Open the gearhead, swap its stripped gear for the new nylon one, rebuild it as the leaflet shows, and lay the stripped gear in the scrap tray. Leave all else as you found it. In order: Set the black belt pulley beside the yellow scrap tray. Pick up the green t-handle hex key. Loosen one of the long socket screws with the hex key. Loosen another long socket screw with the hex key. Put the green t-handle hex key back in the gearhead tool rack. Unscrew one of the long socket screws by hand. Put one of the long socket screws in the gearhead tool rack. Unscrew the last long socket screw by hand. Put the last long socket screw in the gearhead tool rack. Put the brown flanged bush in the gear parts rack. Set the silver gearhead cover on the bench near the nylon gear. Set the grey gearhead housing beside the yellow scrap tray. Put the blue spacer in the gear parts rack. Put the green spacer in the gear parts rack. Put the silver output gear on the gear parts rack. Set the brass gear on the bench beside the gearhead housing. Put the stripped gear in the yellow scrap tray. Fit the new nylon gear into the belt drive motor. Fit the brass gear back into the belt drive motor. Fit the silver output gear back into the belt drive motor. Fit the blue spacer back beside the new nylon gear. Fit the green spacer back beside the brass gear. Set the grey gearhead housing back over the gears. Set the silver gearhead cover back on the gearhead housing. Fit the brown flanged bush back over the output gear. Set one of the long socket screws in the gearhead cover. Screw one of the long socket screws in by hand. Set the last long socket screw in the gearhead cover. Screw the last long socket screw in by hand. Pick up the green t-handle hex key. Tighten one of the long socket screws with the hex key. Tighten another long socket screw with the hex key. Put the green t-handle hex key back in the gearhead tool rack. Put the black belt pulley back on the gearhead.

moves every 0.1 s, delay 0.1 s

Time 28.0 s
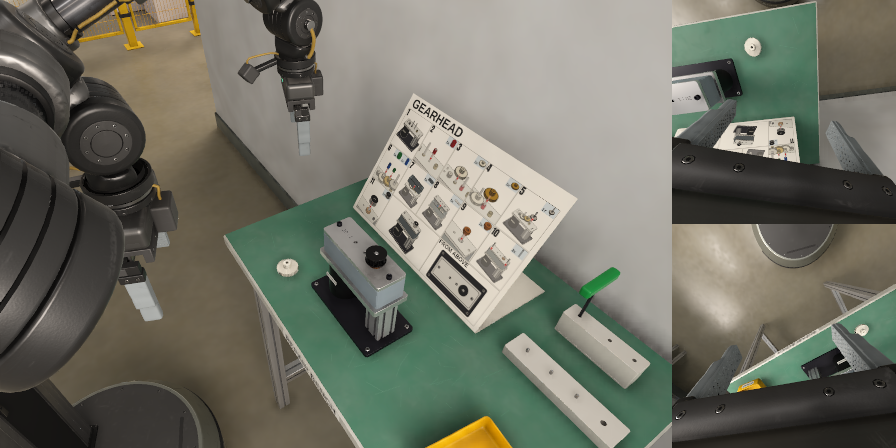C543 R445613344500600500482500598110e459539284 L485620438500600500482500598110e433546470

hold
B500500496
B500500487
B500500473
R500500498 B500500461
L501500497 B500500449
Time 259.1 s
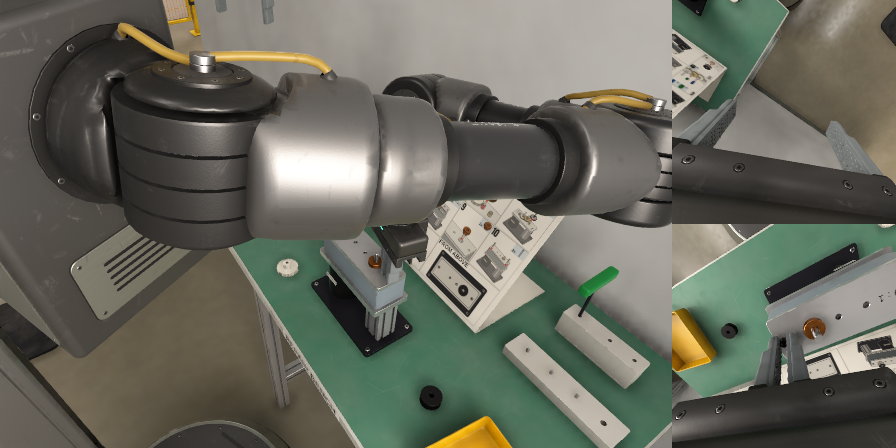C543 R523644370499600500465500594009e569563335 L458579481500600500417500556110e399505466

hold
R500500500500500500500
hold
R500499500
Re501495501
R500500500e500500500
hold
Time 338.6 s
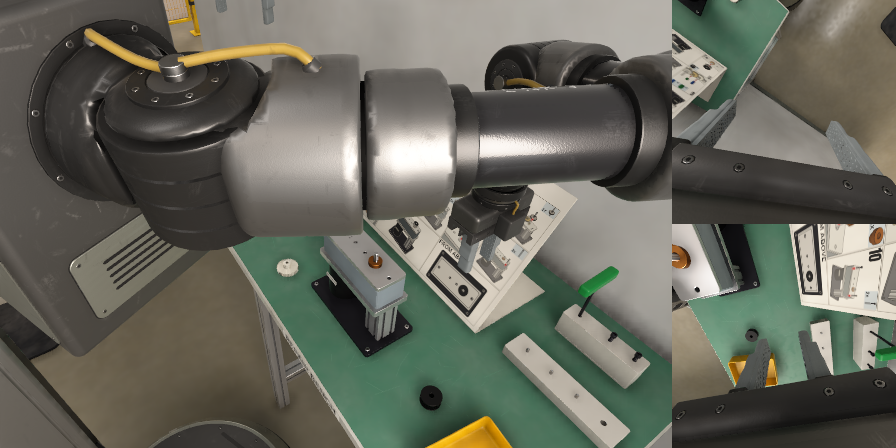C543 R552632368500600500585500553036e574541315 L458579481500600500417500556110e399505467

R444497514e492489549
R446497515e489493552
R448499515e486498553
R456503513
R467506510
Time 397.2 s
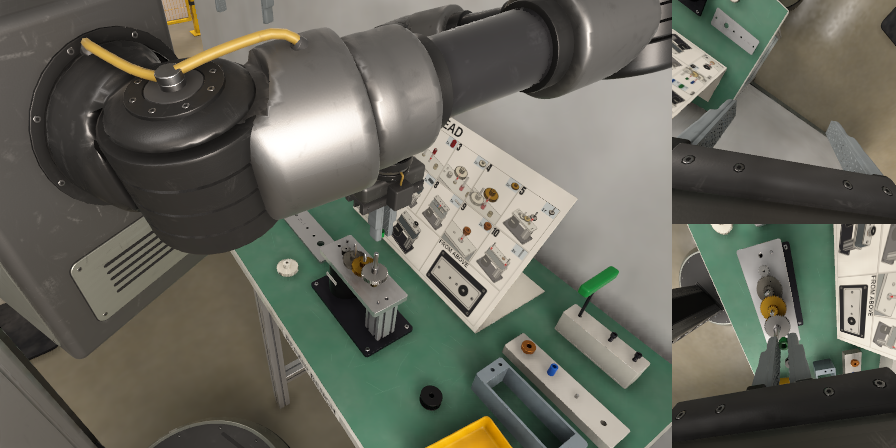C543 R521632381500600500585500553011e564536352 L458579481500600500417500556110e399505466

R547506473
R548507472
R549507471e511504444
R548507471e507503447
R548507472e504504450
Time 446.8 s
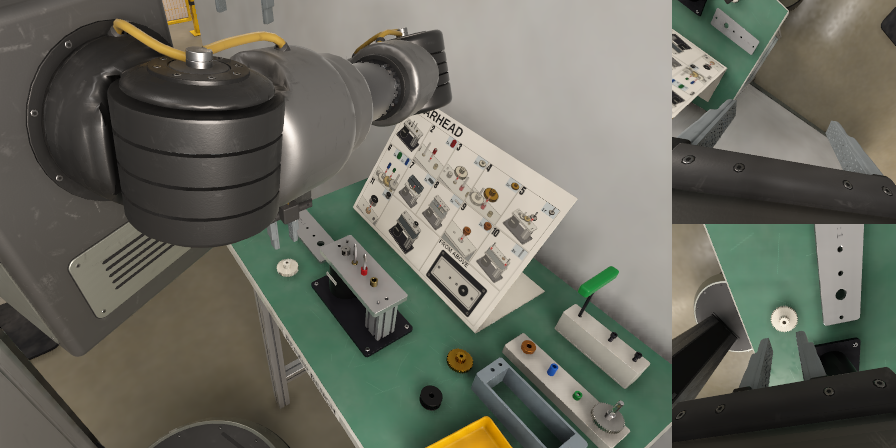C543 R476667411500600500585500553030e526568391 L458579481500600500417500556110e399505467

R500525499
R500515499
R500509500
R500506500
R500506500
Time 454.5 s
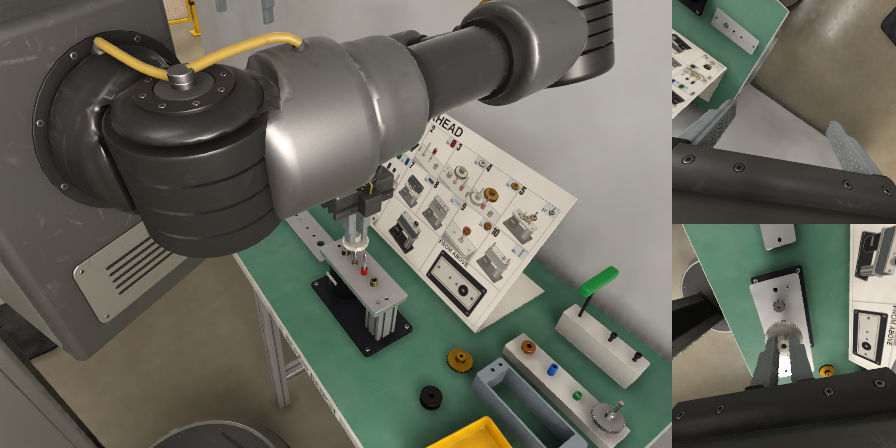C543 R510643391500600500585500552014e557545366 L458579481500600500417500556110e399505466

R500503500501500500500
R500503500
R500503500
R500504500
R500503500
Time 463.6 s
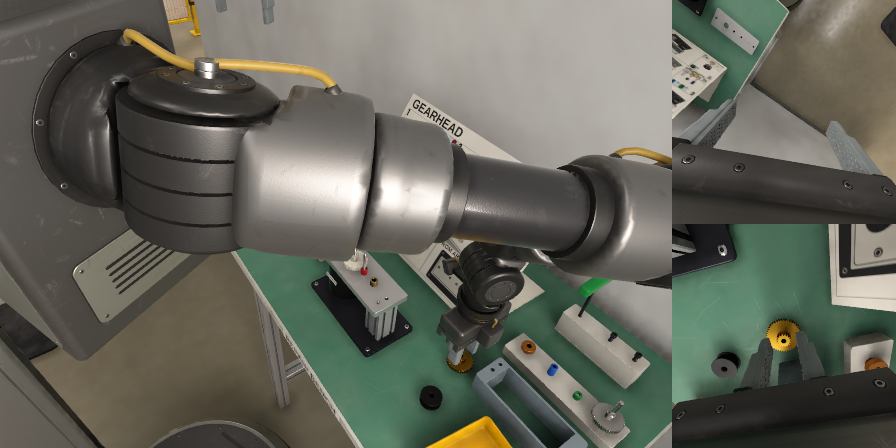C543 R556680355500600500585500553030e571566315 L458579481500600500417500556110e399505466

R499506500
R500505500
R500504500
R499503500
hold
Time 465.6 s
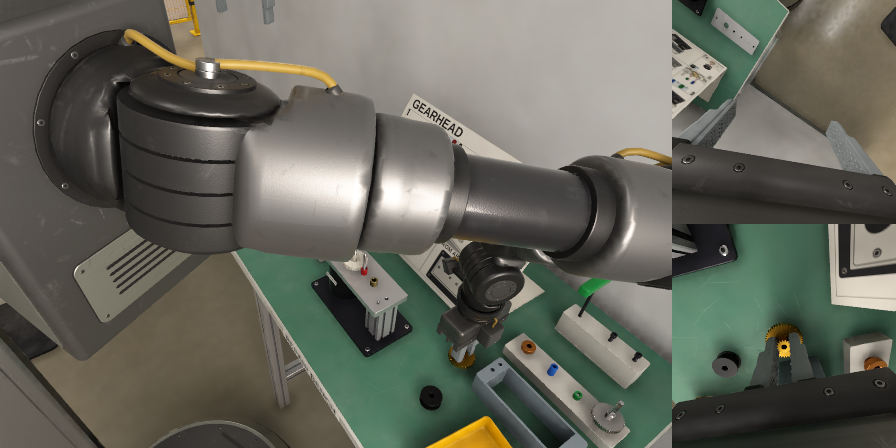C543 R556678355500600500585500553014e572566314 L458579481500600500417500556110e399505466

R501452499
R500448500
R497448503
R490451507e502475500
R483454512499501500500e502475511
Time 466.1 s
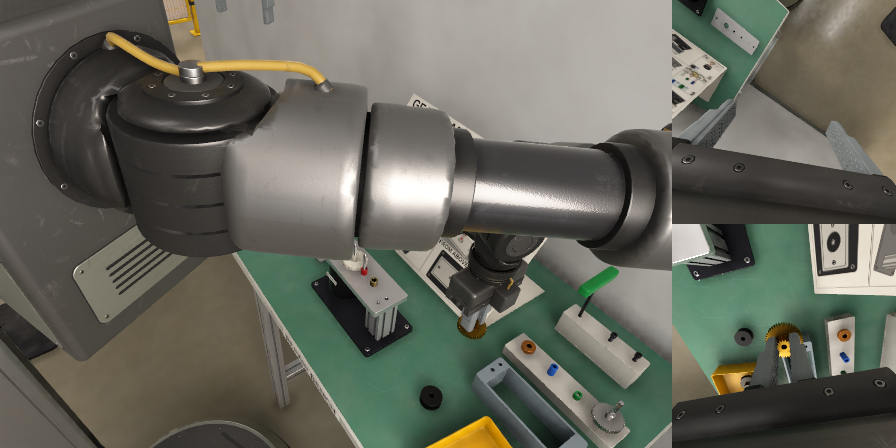C543 R555654356500600501585499553014e573554307 L458579481500600500417500556110e399505466

R473463519e502480525
R464473524499502500500e499486537 Le499500500
R457482528500502500500e496492548
R454488529500502500500e493494555
R452491530500502501500e488495561
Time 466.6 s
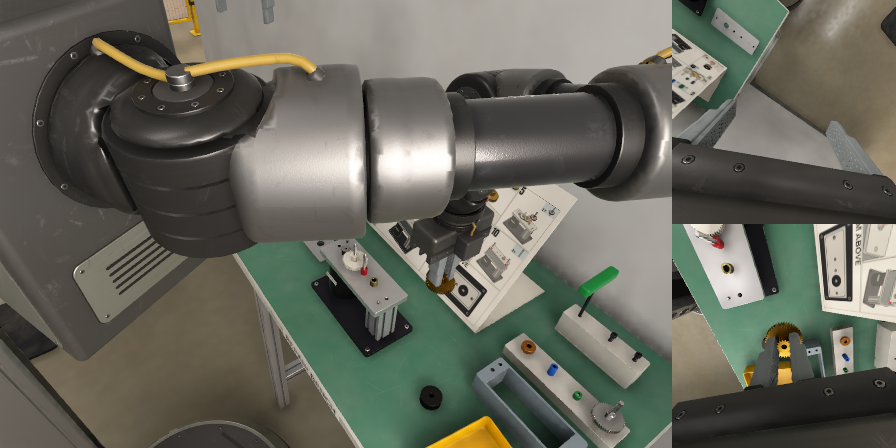C543 R540639366501600501586499551014e573545320 L458579481500600500417500556110e399505466

R453491531500502501500
R455489530500502500500
R459491526500502500500e477485556
R467494520e479484545
R478499514500501500500e484492530
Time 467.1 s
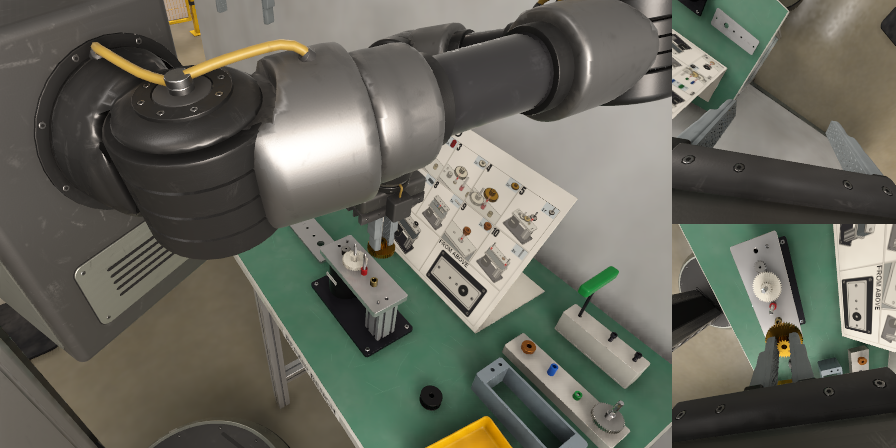C543 R518635381501600500588499548014e566541350 L458579481500600500417500556110e399505466

R488507508e492505516
R495514503e496513508
R500513501e499510503
R500509499
R500504501
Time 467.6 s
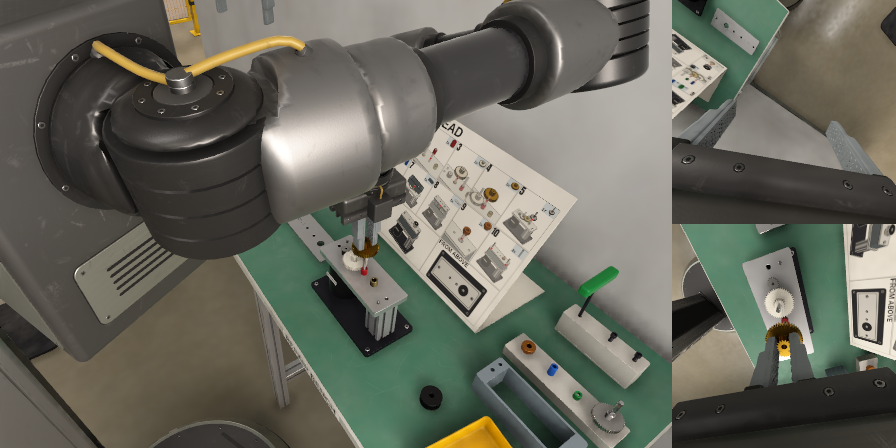C543 R514639384500600500588500547014e561543359 L458579481500600500417500556110e399505466

R499504500
R500503500
R500503500
hold
hold
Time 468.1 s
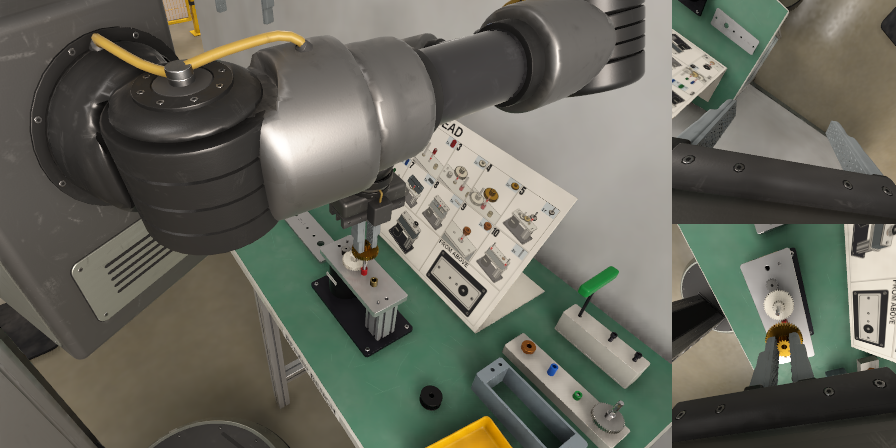C543 R514641384500600500588500547014e561544359 L458579481500600500417500556110e399505466

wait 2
R500500500
hold
R500501500
R500501500
R500501500
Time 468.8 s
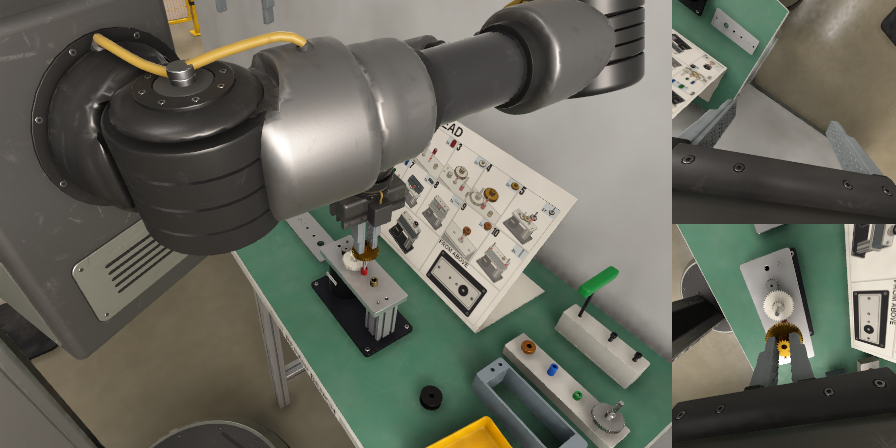C543 R514642384500600500588500547014e561545359 L458579481500600500417500556110e399505466

R500501500
R500501500
R500500500500501501500
hold
R500500500500500500500
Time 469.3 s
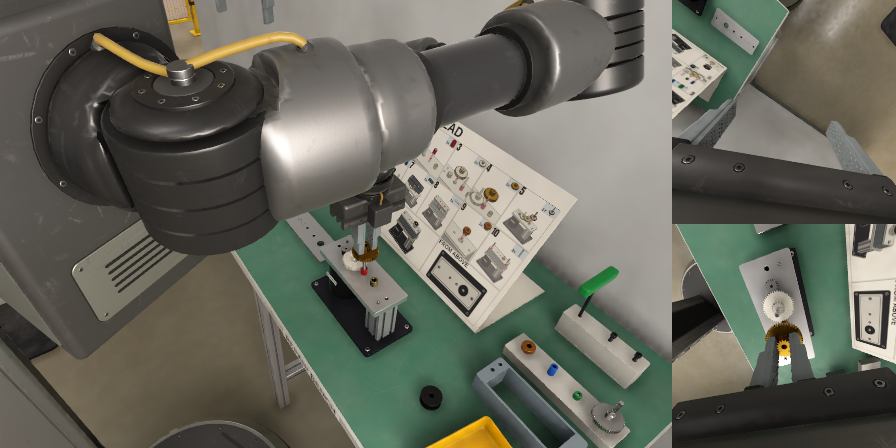C543 R514642384500600500589500546014e561545359 L458579481500600500417500556110e399505466

hold
hold
hold
R500500499
R500501498
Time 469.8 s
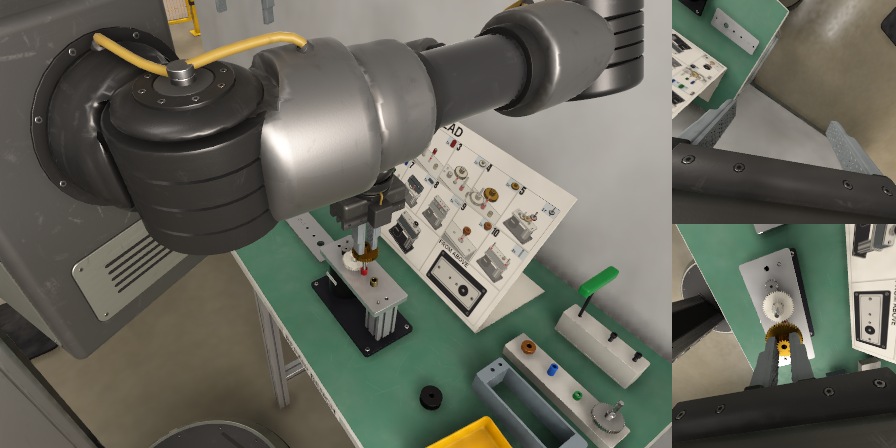C543 R514642384500600500588500547014e561545359 L458579481500600500417500556110e399505466

R500502499
R500503499
R499503500
R500500500
R499500500
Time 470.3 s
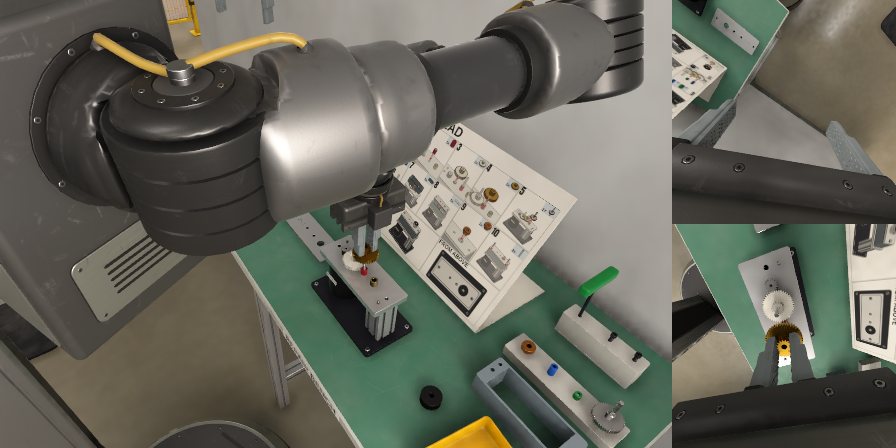C543 R514643384500600501588499547014e561546359 L458579481500600500417500556110e399505466

hold
hold
hold
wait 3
R500499501
R501500501
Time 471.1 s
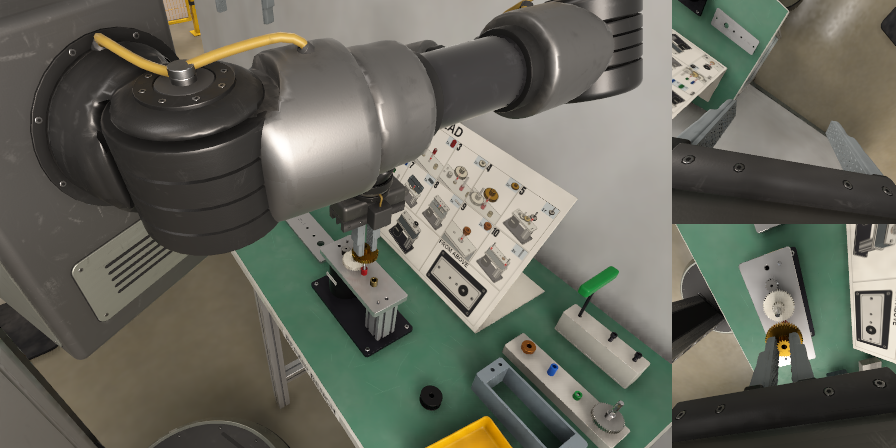C543 R514643384500600500588500547014e561546359 L458579481500600500417500556110e399505466

R501501501
R500502500
R500502499
R500502499
R500502500
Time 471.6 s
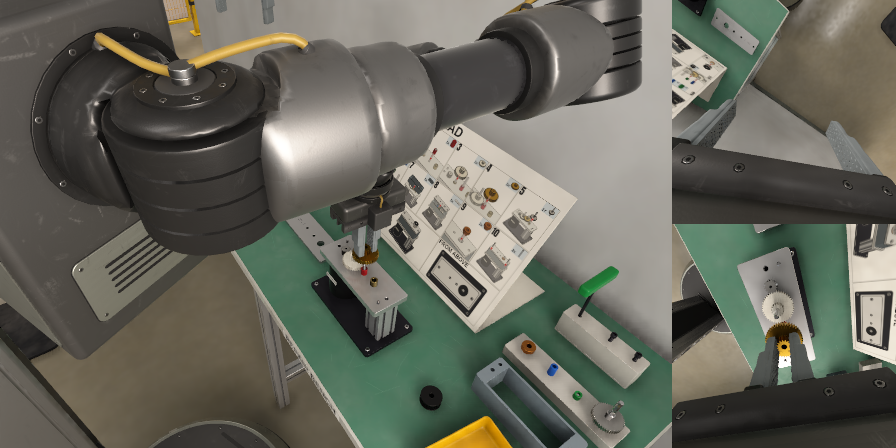C543 R514644384500600500588500547014e561547359 L458579481500600500417500556110e399505466

R500503500
R500503499
R500503499
R500504500
R500505500
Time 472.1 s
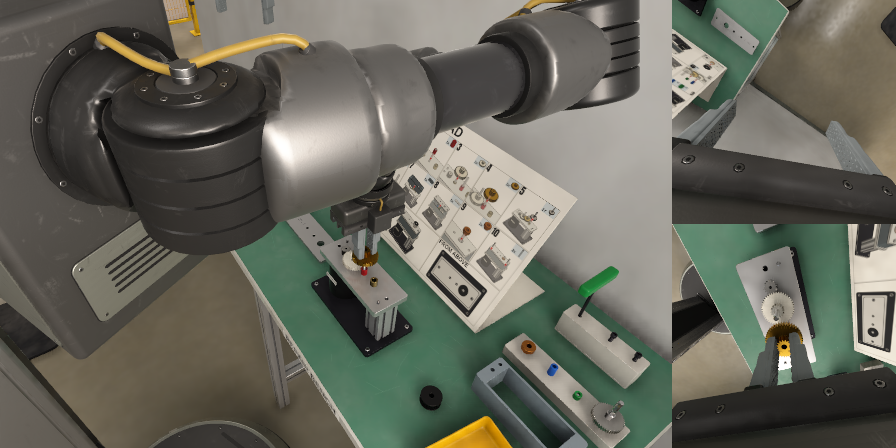C543 R514645384500600500588500547014e561548359 L458579481500600500417500556110e399505466

R500505500
R500505500
R500505500
R500505500
R500504500
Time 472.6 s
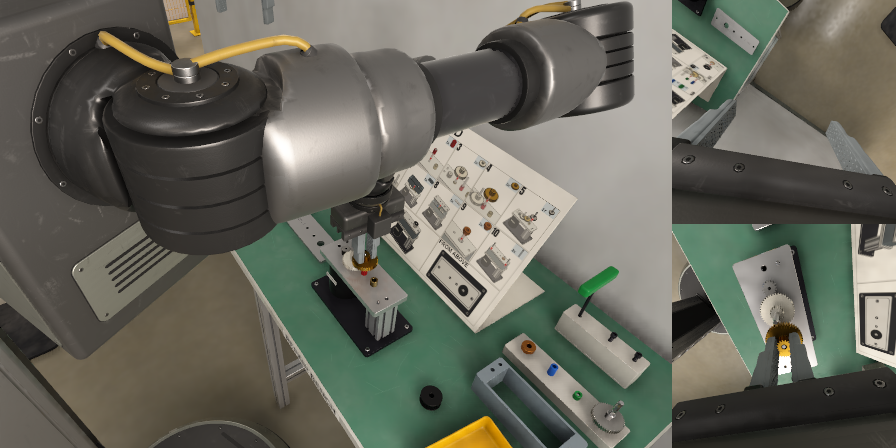C543 R514648384500600500588500547014e561550359 L458579481500600500417500556110e399505466

R500504499
R500503499
R500503500
R500503500
R500503500
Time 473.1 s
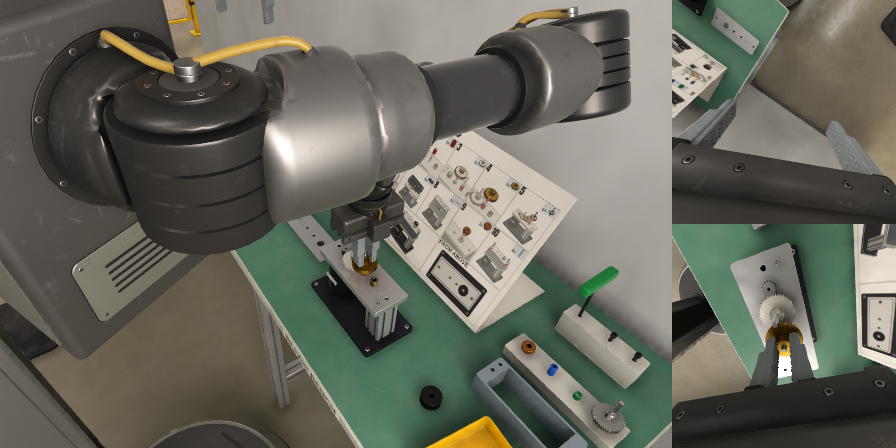C543 R514650384500600500588500547014e561552359 L458579481500600500417500556110e399505466

R500502500
R500502500
R500502500
R500503500
R500503500
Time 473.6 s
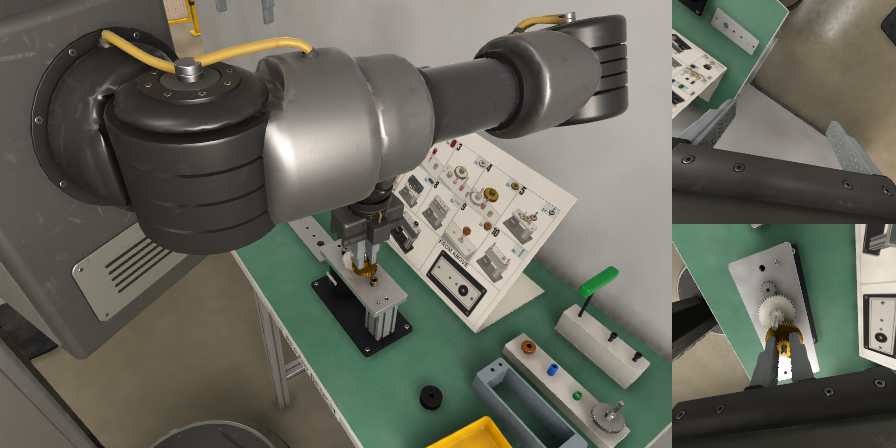C543 R514652384500600500588500547014e561553359 L458579481500600500417500556110e399505466

R500503499
R500502499
R500503499
R500504499
R500500500
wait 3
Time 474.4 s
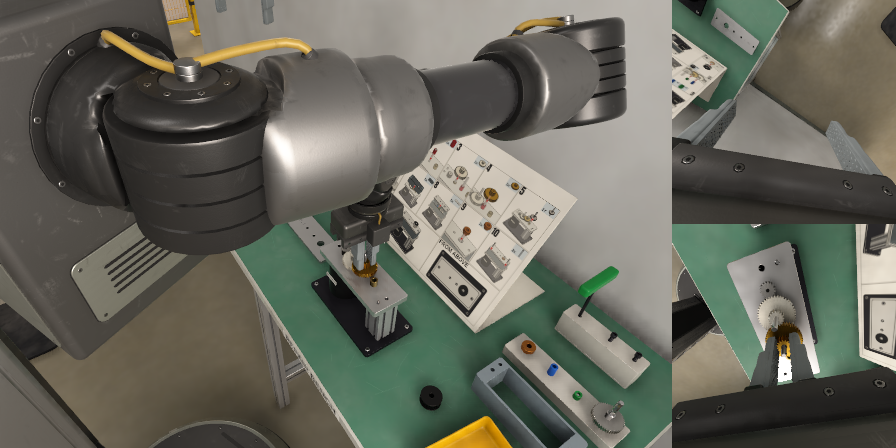C543 R514652385500600500588500547014e561554359 L458579481500600500417500556110e399505466

hold
hold
R500500499500500500516
hold
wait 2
R500500500
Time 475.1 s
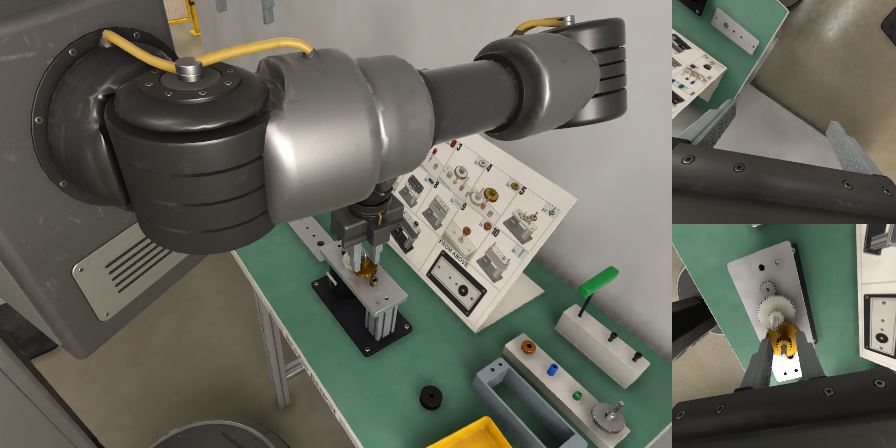C543 R514652384500600500588500547030e561554359 L458579481500600500417500556110e399505466

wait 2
R500494500
R499487500
R499479500
R500475500
R502474498499499500500
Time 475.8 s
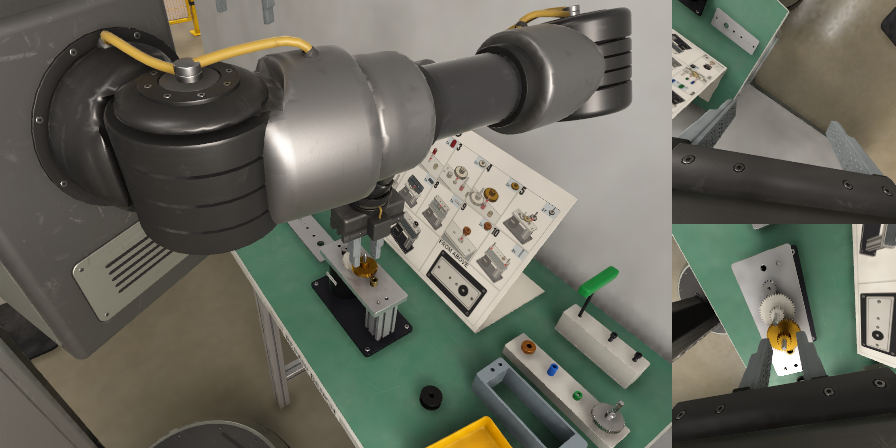C543 R514648384500600500588500547030e561550359 L458579481500600500417500556110e399505466

R506476496499498500492
R514484492
R523492486
R533500479
R541503473500499500500e520498450
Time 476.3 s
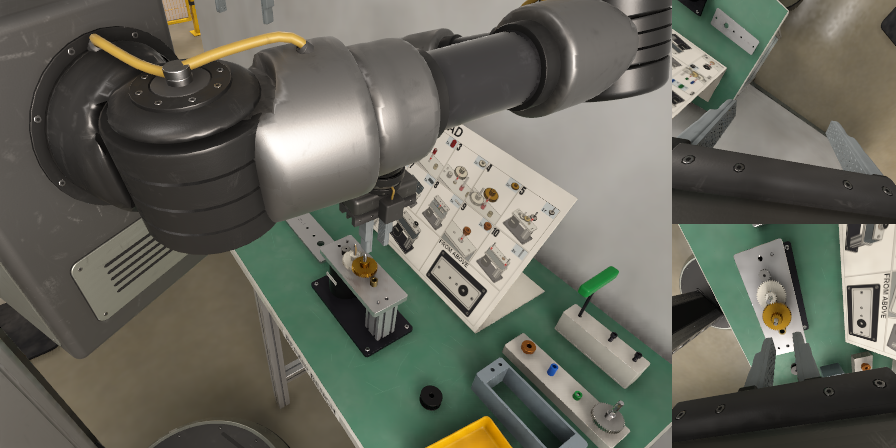C543 R519638381500600500588500548022e565543352 L458579481500600500417500556110e399505466

R545504470
R546502469
R547502468
R548501469500499500500
R548502469
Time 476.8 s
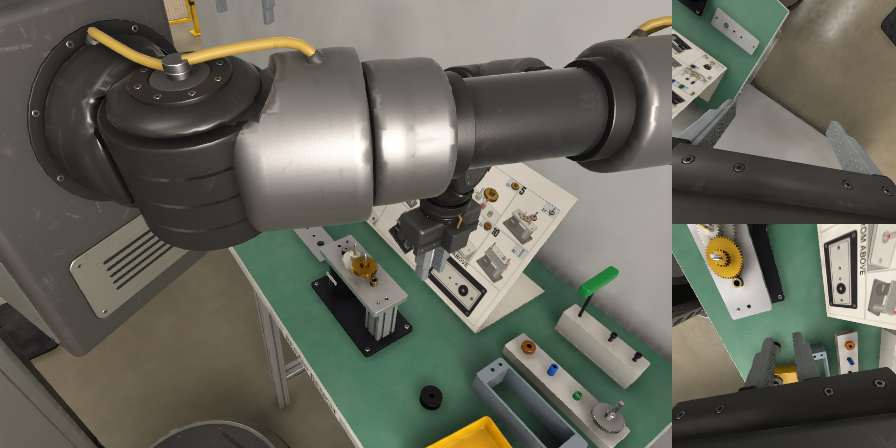C543 R540640367500600500587500549022e573543324 L458579481500600500417500556110e399505467

R546502469
R547503469500499499500
R548503468
R547503469
R547503470500499500500
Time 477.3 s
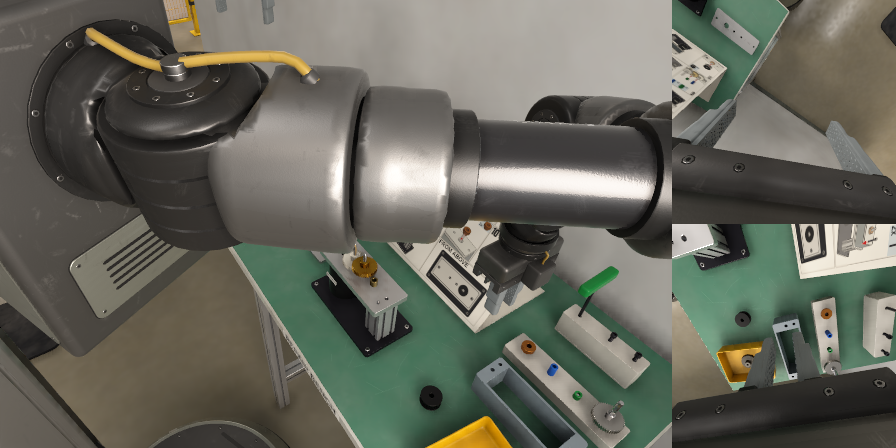C543 R564641351500600500586500551022e573544298 L458579481500600500417500556110e399505467

R547503470
R547503470
R546503470
R546503470500499499500
R541505474
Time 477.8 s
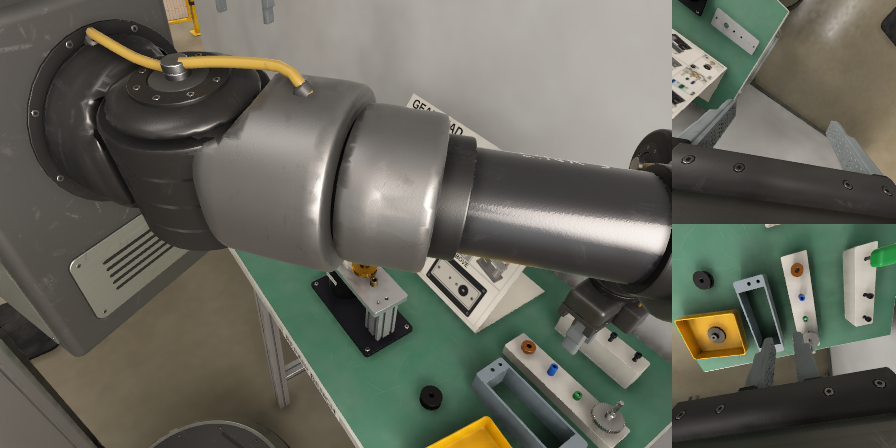C543 R588642335499600500586501551022e570545285 L458579481500600500417500556110e399505467

R535509478
R527519484e502502507
R518528489
R510533496
R504535499
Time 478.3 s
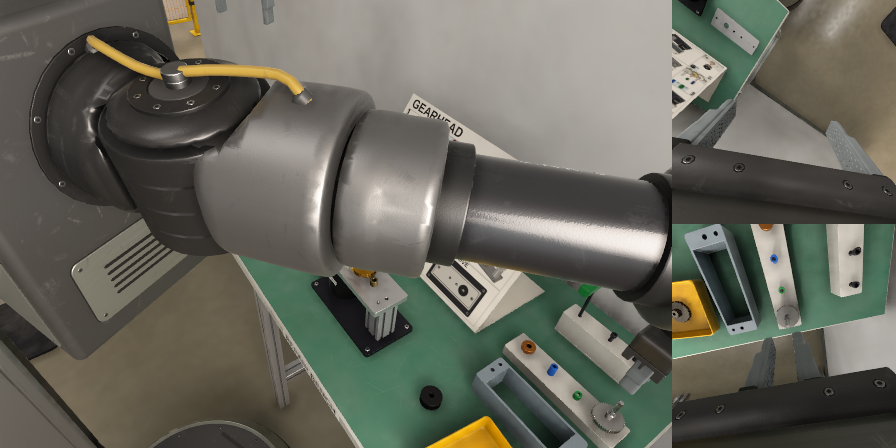C543 R604650325500600500585500552022e570547286 L458579481500600500417500556110e399505466

R501530501
R499523500
R499514500
R500508500
R500505500
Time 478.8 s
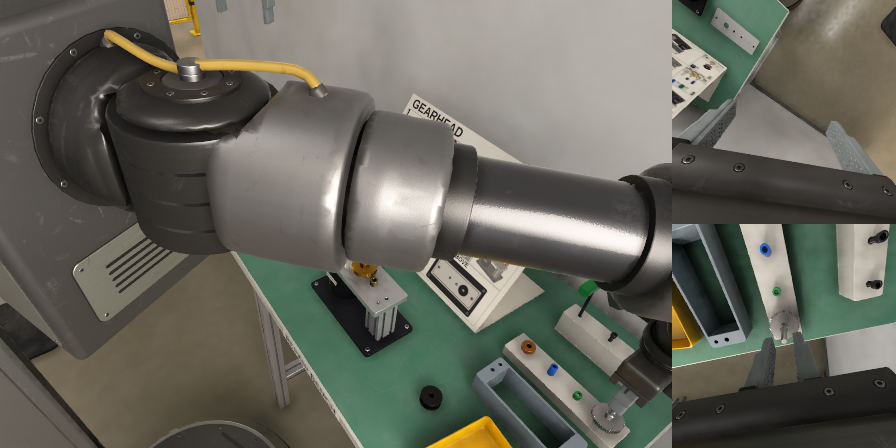C543 R605663325500600500585500552022e571553292 L458579481500600500417500556110e399505466

R500505500
hold
hold
R500500500
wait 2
R499501500
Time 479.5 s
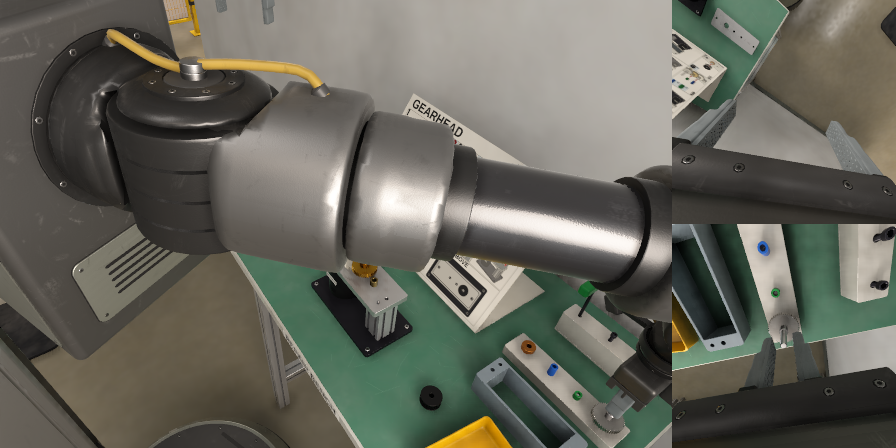C543 R605665325500600500585500552022e571554293 L458579481500600500417500556110e399505466

R499503500
R500506500500499500500
R500506500
R500506500
R499506500
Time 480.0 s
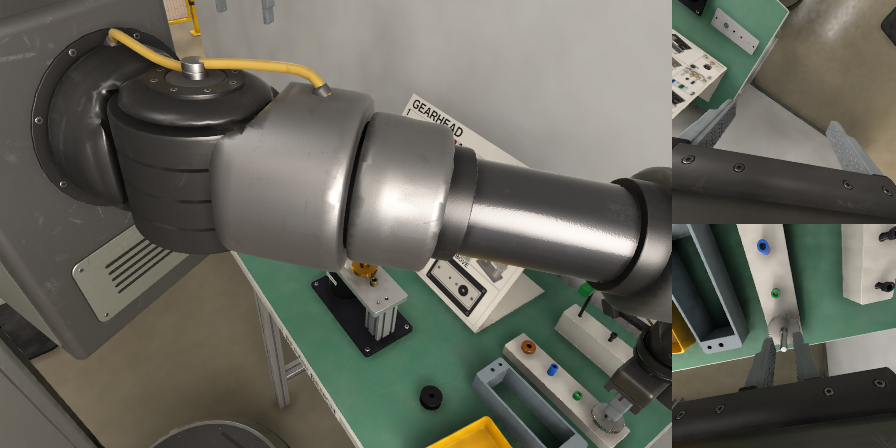C543 R605668325500600500585500553022e572555294 L458579481500600500417500556110e399505466

R499505500
R500505500
R500505500
R500504500
R500503500
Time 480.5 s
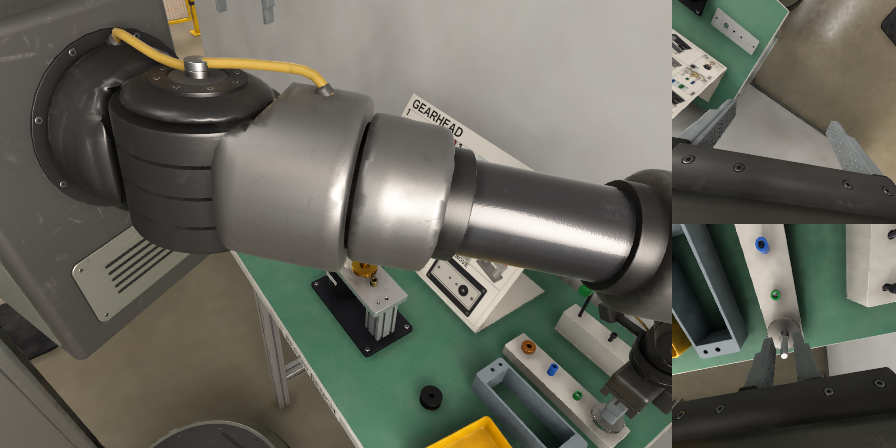C543 R604670325500600500585500553022e572556295 L458579481500600500417500556110e399505466

hold
hold
hold
R499500500500500500478
hold
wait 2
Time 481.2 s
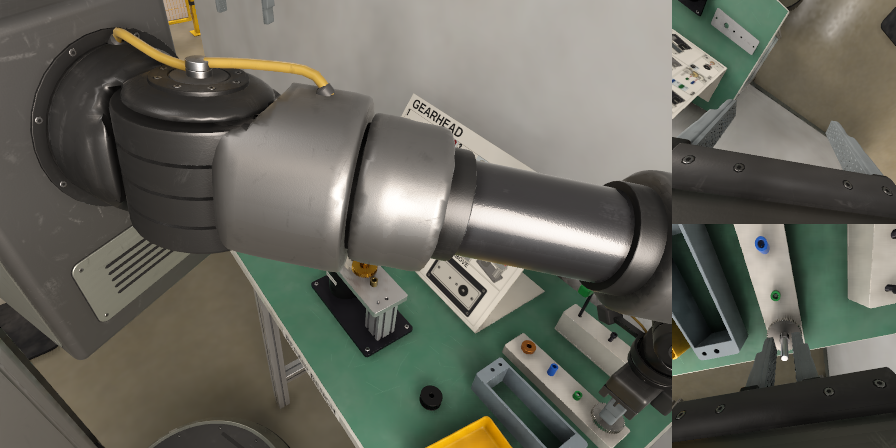C543 R604671325500600500585500553013e572557296 L458579481500600500417500556110e399505466

hold
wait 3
R499495500
R499491500
R499488500
R499487500
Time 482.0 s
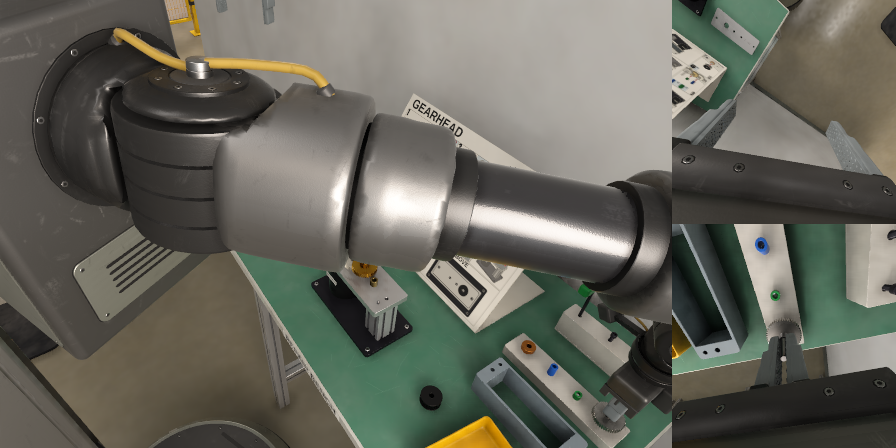C543 R605670325500600500585500553007e572556295 L458579481500600500417500556110e399505466

R500485500
R500483500
R501474499
R500464499
R499457501
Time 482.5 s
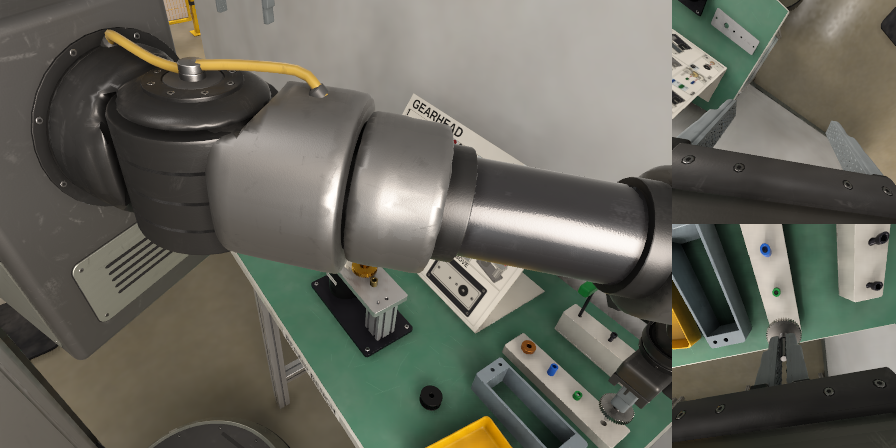C543 R605662325500600500585500553007e571552291 L458579481500600500417500556110e399505466

R495456503
R486461508
R476467514
R467477520
R461485525
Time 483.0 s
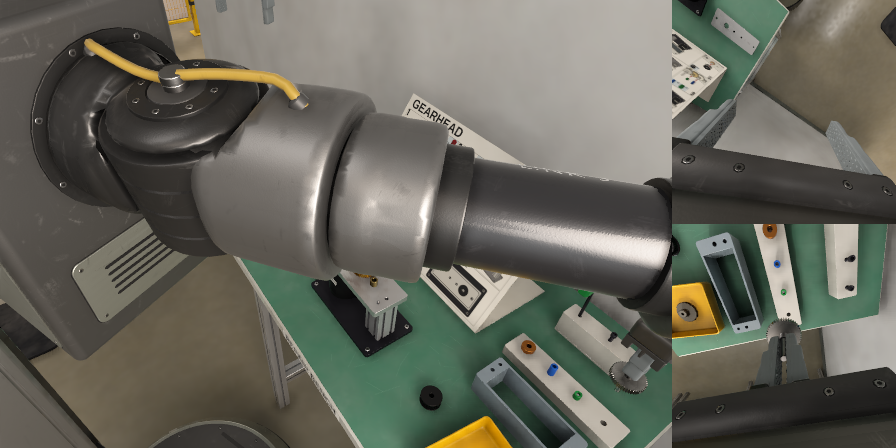C543 R600642328500600500585500553007e569545283 L458579481500600500417500556110e399505466

R454490528
R451490531
R450490530500499501500
R450490530e506492523
R450491528e506491528
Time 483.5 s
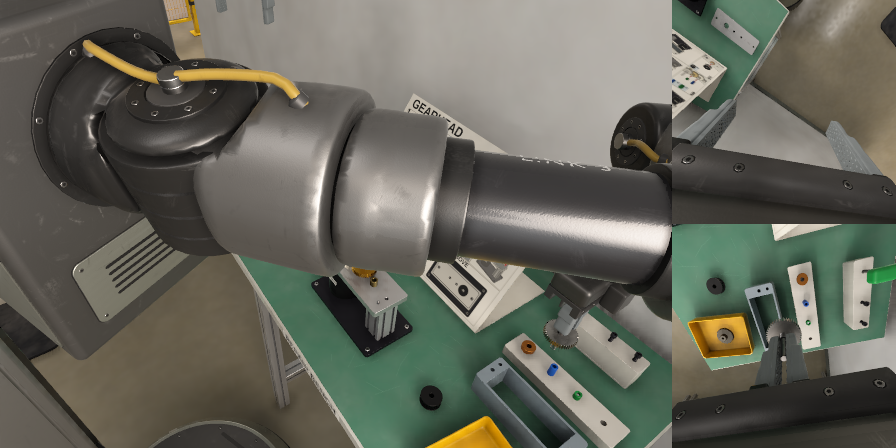C543 R578636341501600500585500553007e570544286 L458579481500600500417500556110e399505466

R451491528e506492533
R451491528e505493539
R450490528
R450491529500499500500
R451492529
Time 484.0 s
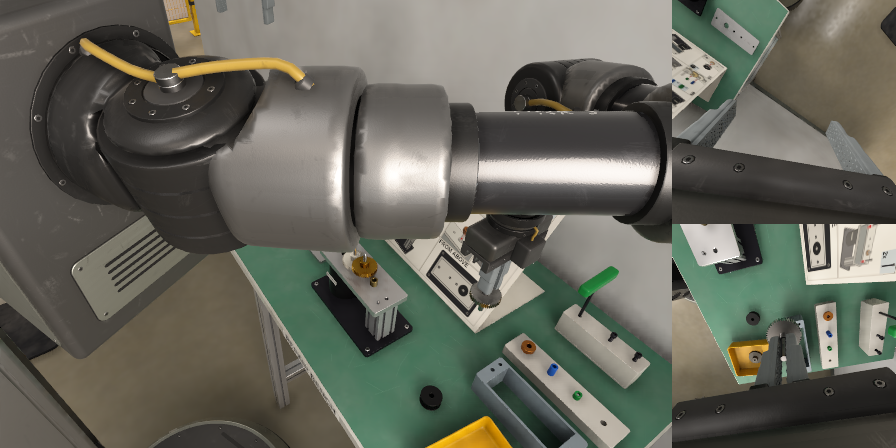C543 R554631356500600500584500554007e573540303 L458579481500600500417500556110e399505466

R451491530e496489559
R451490529e491484562
R454490528e487485561
R456492526e485489557
R463497521500499501500e485495547
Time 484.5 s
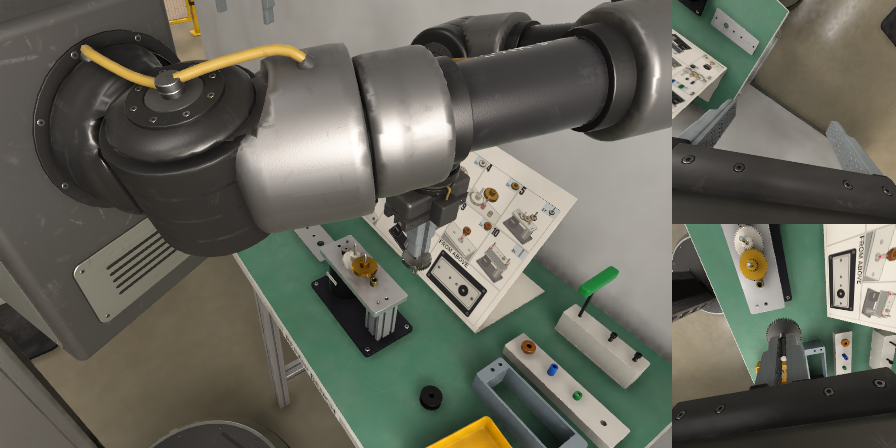C543 R530627370501600500584500554007e571534333 L458579481500600500417500556110e399505466

R472503516
R484513510
R492521504
R497523501
R499521500
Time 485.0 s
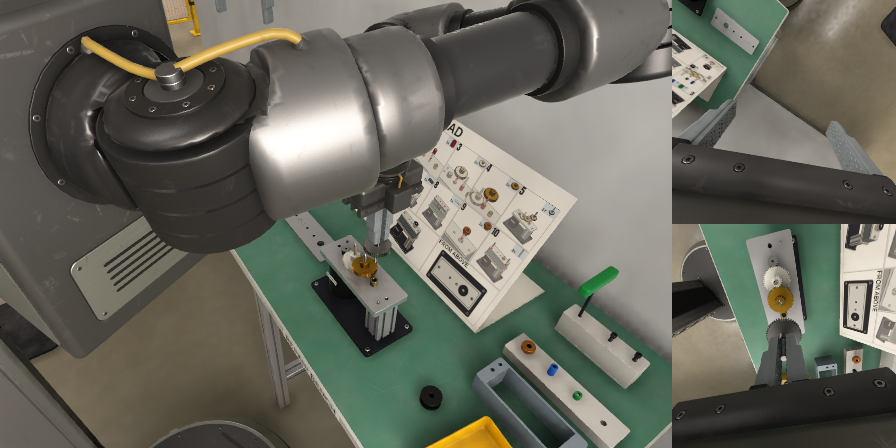C543 R518631378500600500584500555007e565537350 L458579481500600500417500556110e399505466

R500515500
R500509500
R500505500
R500504499
R500504499
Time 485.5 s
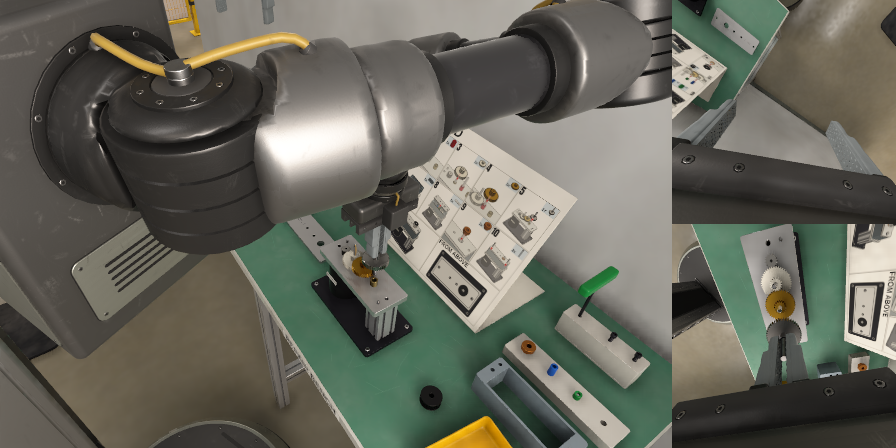C543 R518638378500600500584500555007e565543351 L458579481500600500417500556110e399505466

R501504499
hold
hold
hold
R499500500
hold
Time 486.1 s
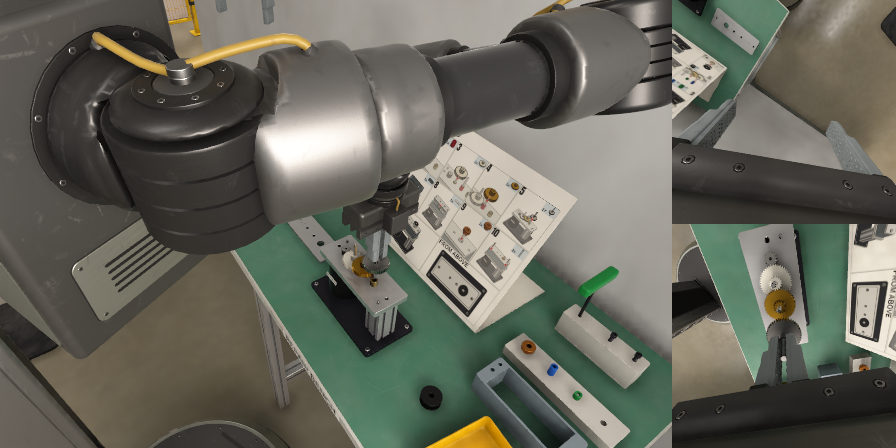C543 R518640378500600500584500555007e565544351 L458579481500600500417500556110e399505466

R499501501
R499501501
R499502501
R500502501
hold
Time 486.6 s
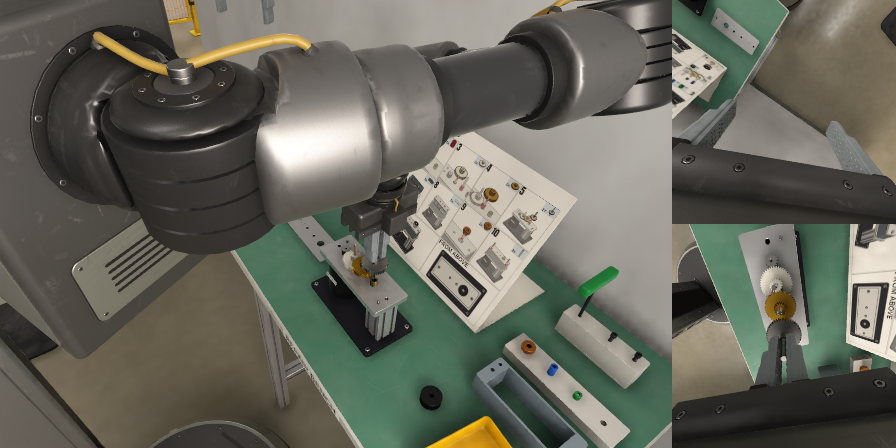C543 R518641378500600500584500555007e565545351 L458579481500600500417500556110e399505466

hold
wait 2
R499500499
R499501499
hold
R500501500
